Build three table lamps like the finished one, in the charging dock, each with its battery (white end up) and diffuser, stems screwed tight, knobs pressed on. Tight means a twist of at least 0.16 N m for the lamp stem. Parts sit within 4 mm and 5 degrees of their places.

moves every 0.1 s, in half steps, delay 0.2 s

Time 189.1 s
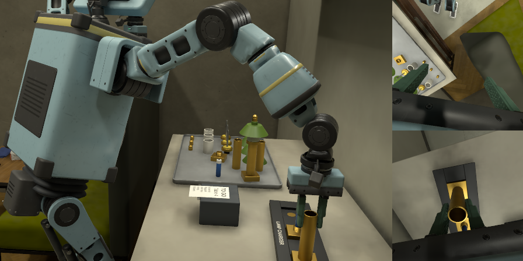C516 R570606449500600499400500509031e517499473 L440540666500600500436500577110e363475671

R500500500501512498500
R500500500501512498500
R500500500500512500500
R500500500500512500500
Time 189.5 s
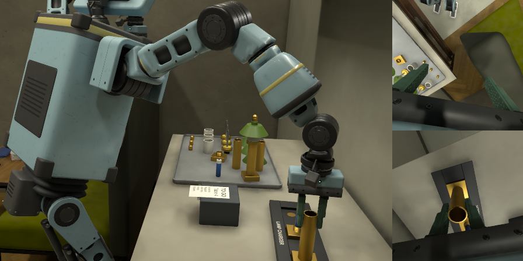C516 R570606449500600499402500517031e518499474 L440540666500600500436500577110e363475671

R500500500500496500500
hold
hold
hold
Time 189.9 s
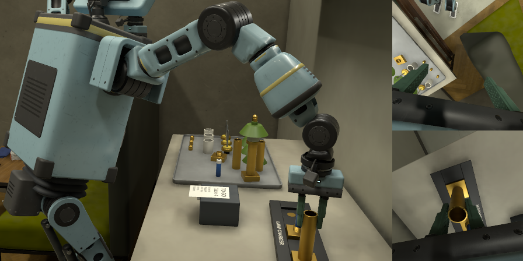C516 R570606449500600499402500518031e518499474 L440540666500600500436500577110e363475671

hold
R500500500500500500518
hold
hold
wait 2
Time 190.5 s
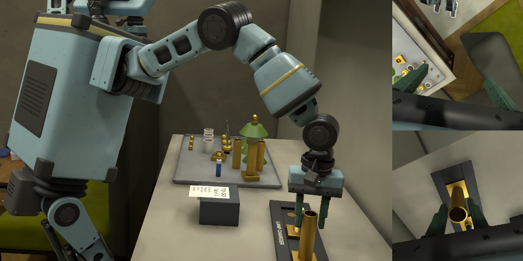C516 R570606449500600499402500518049e518499474 L440540666500600500436500577110e363475671

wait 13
R500500500500498500500
hold
R500500500500498500500
hold
